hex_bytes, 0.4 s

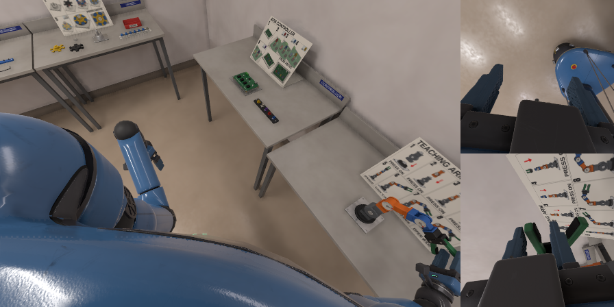R 756 725 38, 71 -6 70, -14 96 24, 36. L -350 727 396, 0 100 0, 94 0 -34, 94. Base. Camera 1681, 0 85 52, 100 0 0

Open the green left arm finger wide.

801803806800800800FFF800800800800800800000800800800
